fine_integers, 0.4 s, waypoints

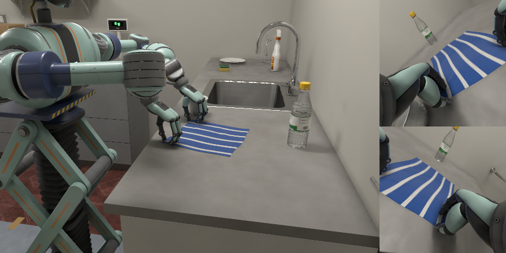R 379 100 925, 0 0 -100, 97 -25 0, 22, tips 15 27 124, 21 65 125, 4 65 125, -12 65 122. L 428 302 925, 0 1 -100, -97 25 0, 24, tips 15 -26 125, 21 -65 126, 4 -65 125, -12 -65 122. Camera 631 -856 1367, -17 91 -37, 98 19 0
37884,10045,92482,24824,19220,27,2249,1548,2742,12391,2090,6470,12550,413,6512,12493,-1241,6499,12171,42799,30211,92535,-19221,24708,149,2384,1462,-2579,12517,2110,-6454,12551,425,-6472,12535,-1235,-6518,12163

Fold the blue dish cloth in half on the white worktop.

37780,10111,92203,24840,19266,-107,951,1541,3358,12468,2091,5564,12562,415,5753,12524,-1242,5696,12176,42819,30294,92093,-19243,24733,212,725,1473,-3545,12449,2109,-5695,12554,428,-5675,12530,-1236,-5716,12169
